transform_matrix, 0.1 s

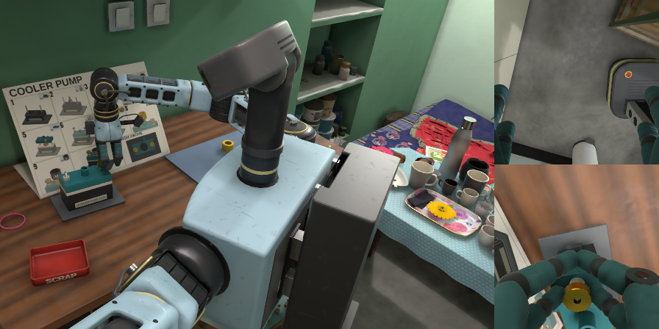R 553 -212 114, 0 0 -100, -77 64 0, 0, tips 18 -5 130, 19 6 130, -19 19 131, -19 -18 131. L 337 472 221, 0 0 -100, 0 -100 0, 112, tips 19 66 131, 19 -66 131, -19 -66 131, -19 66 131. Base. Camera -160 576 811, 32 -78 -55, -89 -44 11
right matrix: -0.641 -0.767 -0.001 0.553 -0.767 0.641 -0.003 -0.212 0.003 -0.001 -1.000 0.114; gripper: 0.000; thumb: 0.018 -0.005 0.130; index: 0.019 0.006 0.130; middle: -0.019 0.019 0.131; ring: -0.019 -0.018 0.131
left matrix: 1.000 -0.001 -0.001 0.337 -0.001 -1.000 -0.003 0.472 -0.001 0.003 -1.000 0.221; gripper: 0.112; thumb: 0.019 0.066 0.131; index: 0.019 -0.066 0.131; middle: -0.019 -0.066 0.131; ring: -0.019 0.066 0.131
base: 0.000 0.000 0.000

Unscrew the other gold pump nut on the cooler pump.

right matrix: -0.429 -0.903 -0.002 0.557 -0.903 0.429 -0.004 -0.216 0.004 0.000 -1.000 0.114; thumb: 0.018 0.003 0.126; index: 0.019 -0.008 0.123; middle: -0.019 0.003 0.125; ring: -0.019 -0.002 0.125
left matrix: 1.000 -0.001 -0.002 0.337 -0.001 -1.000 -0.003 0.472 -0.002 0.003 -1.000 0.221
